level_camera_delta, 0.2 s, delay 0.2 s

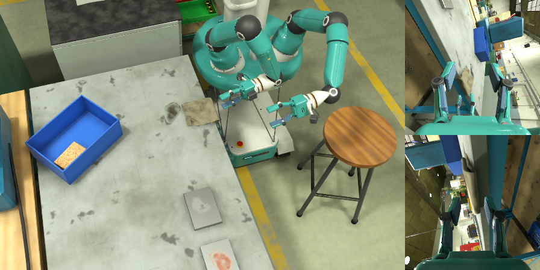R 103 1342 1066, -89 16 -42, 20 98 -5, 42. L 265 1222 899, -93 17 -33, -27 -92 28, 60. Camera 2222, 1 83 56, 100 -1 0

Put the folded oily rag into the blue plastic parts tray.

R474514485506485516503 L500500500
